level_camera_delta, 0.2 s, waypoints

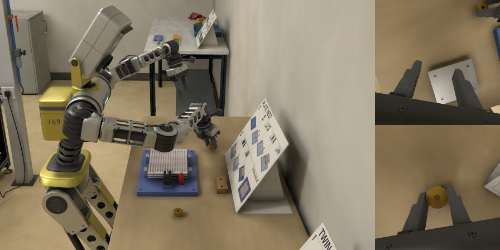R 114 840 1711, 29 91 29, 72 0 -70, 31. L -8 669 1910, 30 94 -16, -47 0 -88, 50. Base. Camera 869, 1 40 92, 100 -1 0

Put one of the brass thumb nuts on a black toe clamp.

R455438480500500500469 L500500500 B500500500
